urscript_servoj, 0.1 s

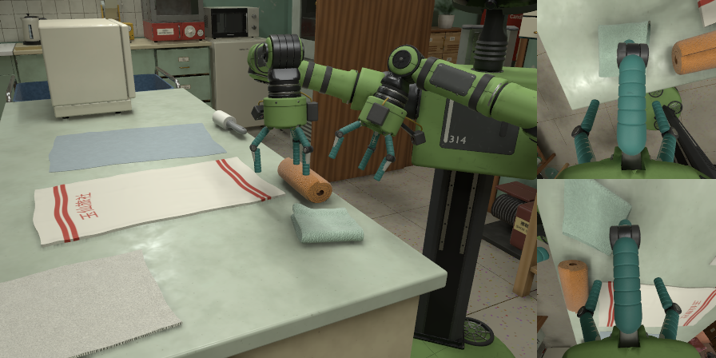R joints -30 104 48 112 108 -92 -56, 407 -360 129, 13 9 -99, 99 -5 13, 102. L joints 97 -17 -75 95 -107 92 -104, 335 -234 123, 32 -32 -89, -59 -81 8, 102. Torso joints 584. Camera 1226 -96 466, -87 -32 -38, -35 94 0
servoj([-0.5220, 1.8075, 0.8370, 1.9461, 1.8869, -1.6092, -0.9706]) # right
rq_move(0) # right
servoj([1.6963, -0.3008, -1.3060, 1.6603, -1.8649, 1.6034, -1.8158]) # left
rq_move(1) # left
set_torso([0.584])

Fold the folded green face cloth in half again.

servoj([-0.5817, 1.9576, 0.8776, 1.7661, 1.9452, -1.6942, -1.0378]) # right
servoj([1.7520, -0.2716, -1.2384, 1.5502, -1.6484, 1.6631, -1.8953]) # left
rq_move(0) # left
